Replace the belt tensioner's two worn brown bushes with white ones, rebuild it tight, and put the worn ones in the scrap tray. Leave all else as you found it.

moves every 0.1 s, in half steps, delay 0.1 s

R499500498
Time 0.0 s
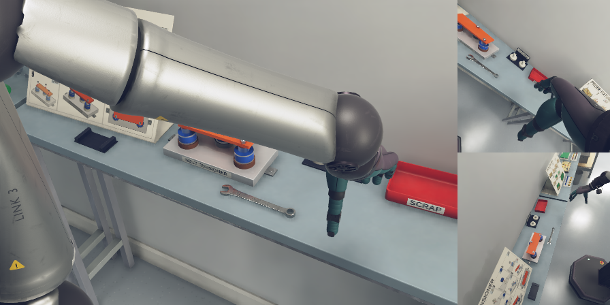C540 R535626380500600500547500588096t515488623i521606624m504606625r487607622l472604602e453529331

B501504499
B503515497
B506530494
R493498504 B509543492
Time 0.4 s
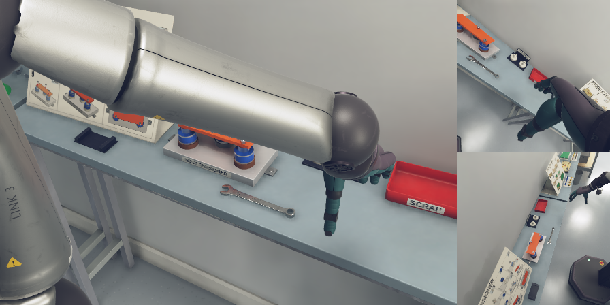C540 R532627382499600500548500588096t515488623i521606624m504606625r487607622l472604602e449529335

B511553490
B511558489
B511558489
B511553490
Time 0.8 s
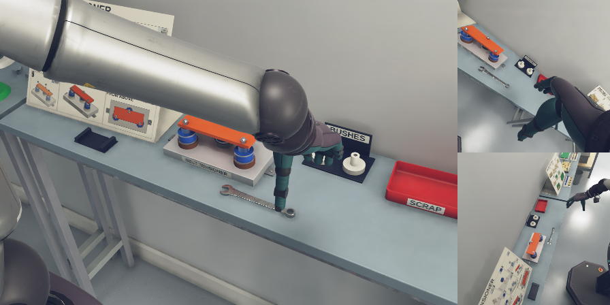C540 R516626394500600500550500587096t515488623i521606624m504606625r487607622l472604602e436529346

B510545491
B507533493
B503519496
hold
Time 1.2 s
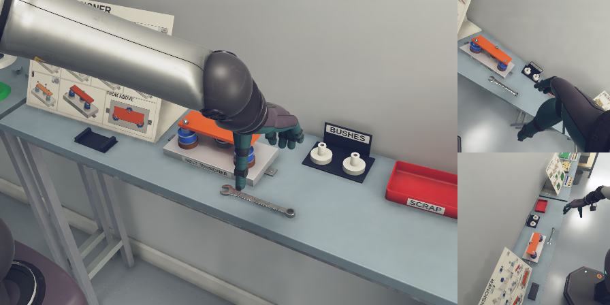C540 R504626404500600500552500585096t515488623i521606624m504606625r487607622l472604602e420529360

hold
hold
hold
hold
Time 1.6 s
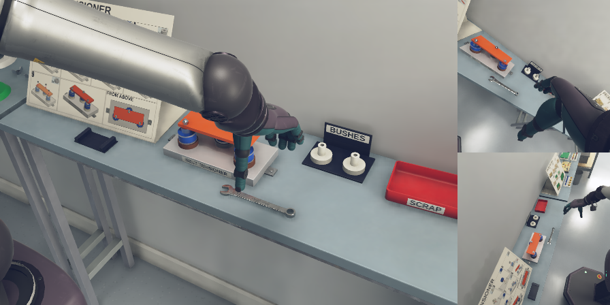C540 R505626403500600500552500585096t515488623i521606624m504606625r487607622l472604602e420529360

hold
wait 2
Rm500499500
Ri498500500m500488501r500494501l500499500
Ri496500500m500457488r500467498l502482507
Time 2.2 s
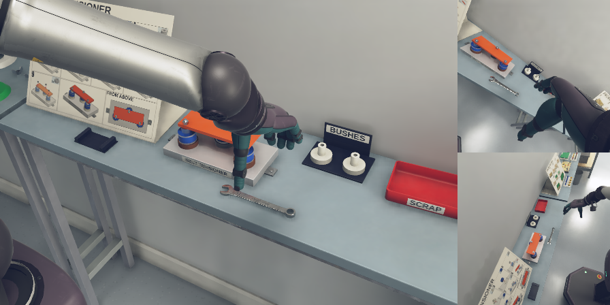C540 R504626403500600500552500585096t515488623i521606624m504606625r487607622l472604602e420529360

Ri495500500m502442464r502439474l505451500
Rm502457455r502446453l507438474
Ri498500500m502481466r504471452l505457454
Rr502495472l503486462
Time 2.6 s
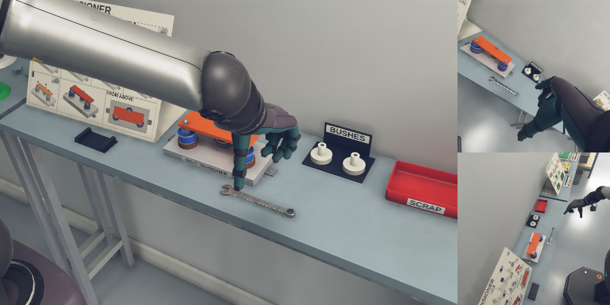C540 R504626403500600500552500585073t515488623i516605624m505548592r489546596l475553601e420529360

Rm500498493r500499489l501500481
Rm500500496r500500495l501501493
R499492498t500510501i500490501m500500497
R499480498t500512501i500489501
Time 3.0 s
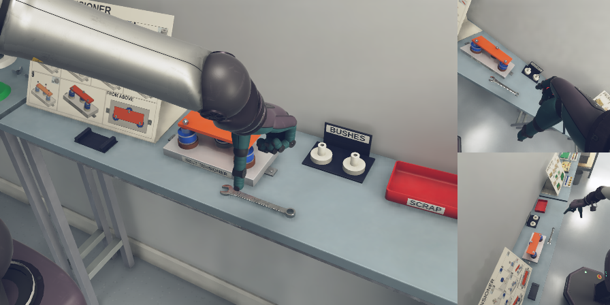C540 R504626403500600500552500585071t515488623i515605624m506543575r490540567l479539561e420529360

R499472498t500513501i500487500
R499476498t500510496i500487489
Rt500511490i500486484
Rt501512483i501489485
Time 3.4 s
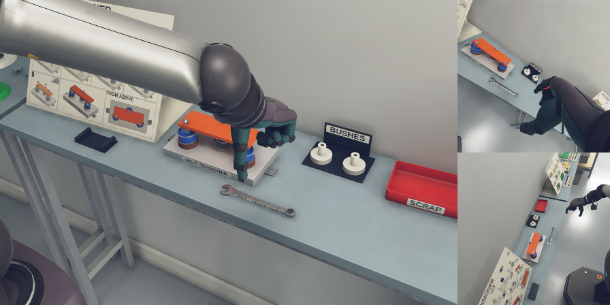C540 R504623403500600500552500585047t515503624i515588623m506543574r490540566l479539560e418529359

Rt501510486i501490492
Rt501512492i501490498
Rt500510497i501488499
Rt501512499i501495500
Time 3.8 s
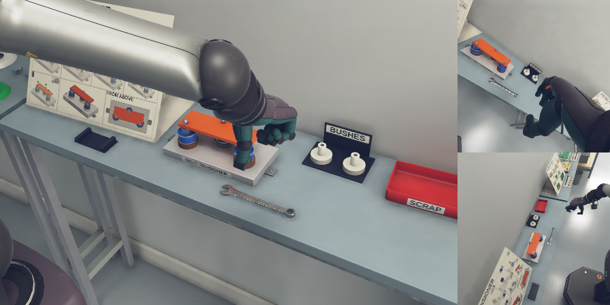C540 R504623403500600500552500585022t517520607i517571608m506543574r490540566l479539560e418529359

Ri501495500
Rt500499499i501496498m500500499r500500499l500500499
Rt500496500i500498500m500501500r500499500l500499500
Rt500499500r500500501l500499500
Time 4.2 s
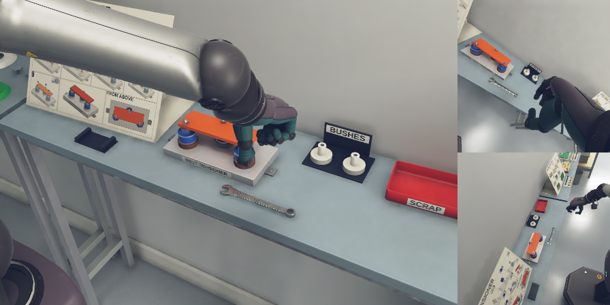C540 R504623403500600500552500585012t517527606i518564607m506543574r490540566l479539559e418529359

Rt500503500m500500501r500500501l500500501
Rt500504500l500501500
Rt500506498i501493497m500500499r500500498l500501499
Rt500502500i500499500m500501500r500500499l501500500
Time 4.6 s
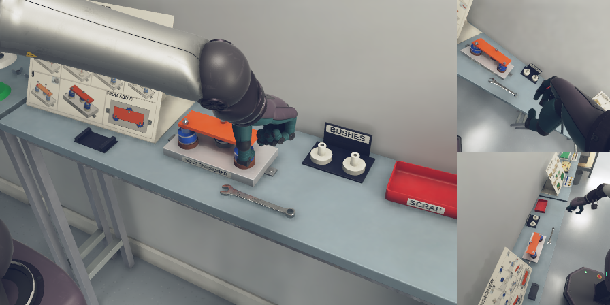C540 R504623403500600500552500585010t517529606i518564608m506543574r490540566l479539560e418529359

Rm500501500
R498500501499502503500i499503501m500500501r500500501
R497500506498502505500
R494500514498504510500i500501500
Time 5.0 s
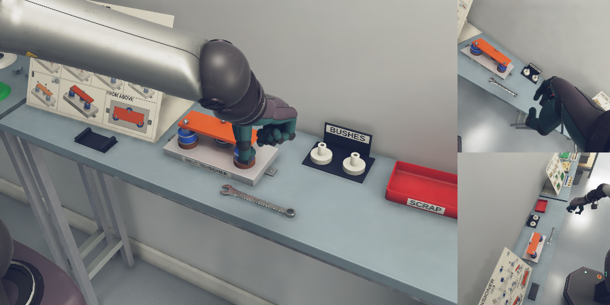C540 R504623403499600500553501585009t517530606i518563608m506544574r490540566l479539560e418529359

R493502522499508514500
R492502527498510517500
R492502532495514521500
R490504537494516523500
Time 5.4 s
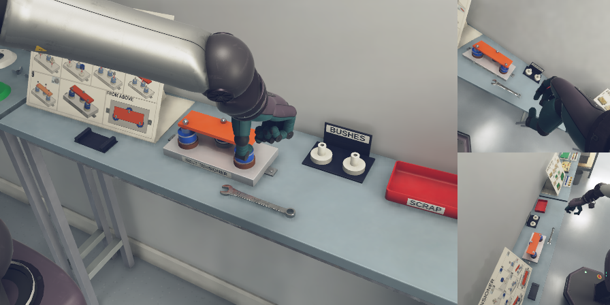C540 R503623407492600499556506583009t517530606i518564608m506544575r490540566l479539560e421529361

R488504541491520525500
R486504546489524526500
R485506549486528528500
R487506552483532527500
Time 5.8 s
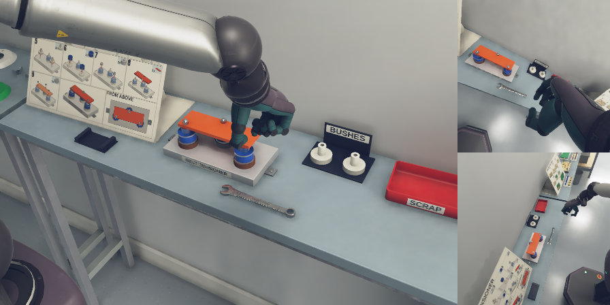C540 R501624413479598496562516577009t517530606i518564608m506544575r490540566l479539560e423530364

R488506554479534525500
R489506556477538521500
R488504558475544518500
R491504559474548511500e514516552
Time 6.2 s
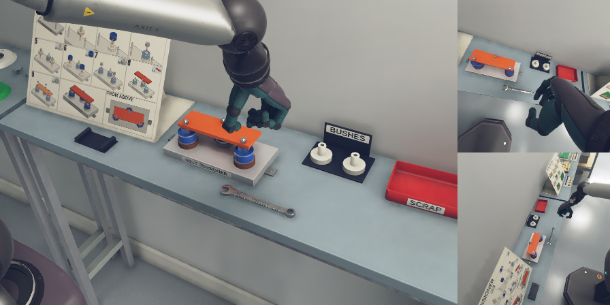C540 R498625421464593491571533562009t517530606i518564608m506544575r490540566l479539560e427532371

R494504560473550505500e512518552
R495504562473552501500e510520553
R497502563474554494500e506520558
R497498563476556488500e502522558
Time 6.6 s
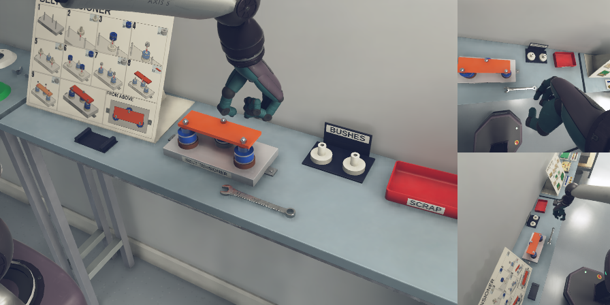C540 R497625432456589488583545531009t517530606i518564608m506544575r490540566l479539560e429535382

R500496564477556483500e497522558
R502494563482556478500e494524557
R502492563485554472500e492524557
R502490563488552468500e487524552
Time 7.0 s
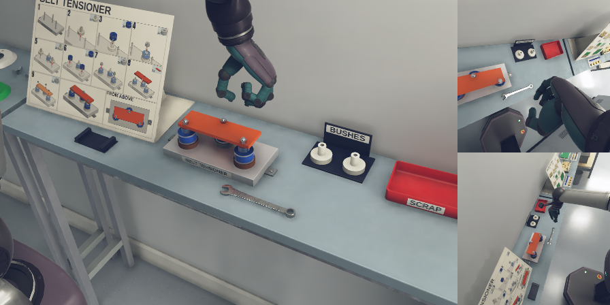C540 R497625442460591489591540503009t517530606i518564608m506544575r490540566l479539560e428538389

R501486561493548465500e486524550
R501484556496544466500e484524547
R500482552500540466500e484522542
R500482547501536468500e484520538
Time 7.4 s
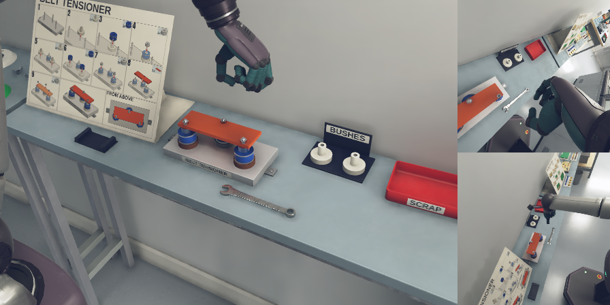C540 R498623453477597494594521472009t517530606i518564608m506544575r490540566l479539560e426542398

R499482541504530469500e486518533
R497482538504526473500e487516527
R496484531506520477500e489514522
R497488524504516482500e492512518
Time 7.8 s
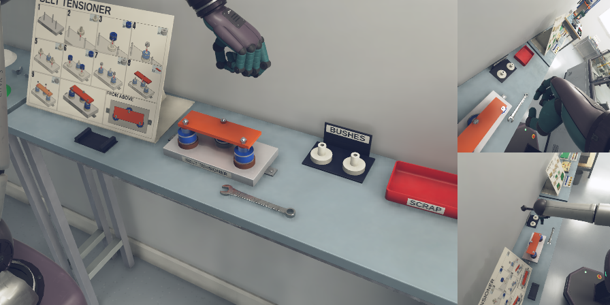C540 R498621460492600498590506457009t517530606i518564608m506544575r490540566l479539560e423545403

R499490514504510486500
R499494507502506492500
hold
R500498500
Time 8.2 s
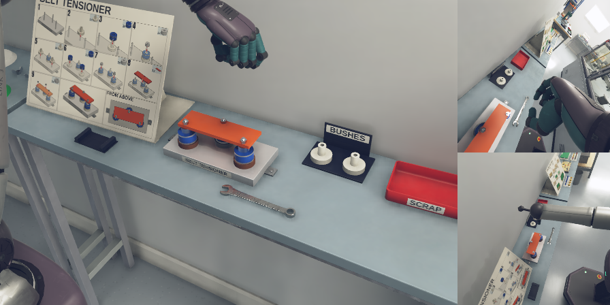C540 R498619463499600500588501452009t517530606i518564608m506544575r490540566l479539560e422545404

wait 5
R502498495
hold
hold
hold
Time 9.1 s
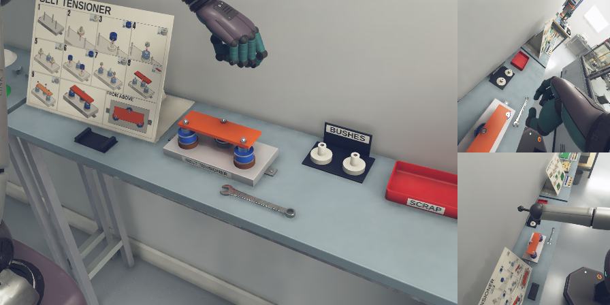C540 R498619463500600500587500452009t517530606i518564608m506544575r490540566l479539560e422546404

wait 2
R501502497
R501512497e501514502
R501528497e501530502
R501544497e501546502
